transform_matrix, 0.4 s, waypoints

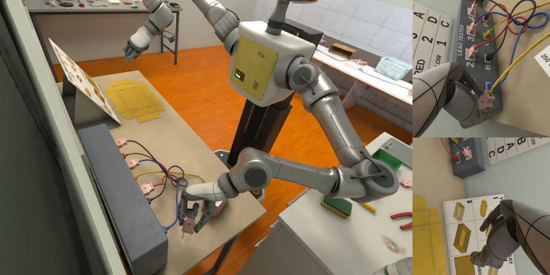R 517 -359 253, 31 -46 -83, 82 57 -1, 30, tips 13 19 134, 16 83 135, 7 47 80, -11 43 71. L 655 376 125, 45 31 -83, -57 82 0, 15, tips 15 -28 134, 16 -70 135, 7 -48 68, -11 -46 61. Base. Camera 834 571 686, -50 -54 -67, -81 57 14
right matrix: -0.477 0.823 0.309 0.517 0.680 0.568 -0.463 -0.359 -0.557 -0.010 -0.831 0.253; gripper: 0.030; thumb: 0.013 0.019 0.134; index: 0.016 0.083 0.135; middle: 0.007 0.047 0.080; ring: -0.011 0.043 0.071
left matrix: -0.688 -0.567 0.453 0.655 -0.472 0.824 0.314 0.376 -0.551 0.002 -0.834 0.125; gripper: 0.015; thumb: 0.015 -0.028 0.134; index: 0.016 -0.070 0.135; middle: 0.007 -0.048 0.068; ring: -0.011 -0.046 0.061
base: 0.000 0.000 0.000

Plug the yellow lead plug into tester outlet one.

right matrix: -0.477 0.823 0.309 0.517 0.681 0.568 -0.461 -0.359 -0.556 -0.009 -0.831 0.253; thumb: 0.014 0.019 0.134; ring: -0.011 0.044 0.071
left matrix: -0.792 -0.324 0.517 0.659 -0.274 0.946 0.173 0.347 -0.545 -0.005 -0.838 0.141; gripper: 0.000; thumb: 0.019 -0.069 0.116; index: 0.024 -0.029 0.114; ring: -0.011 -0.046 0.060
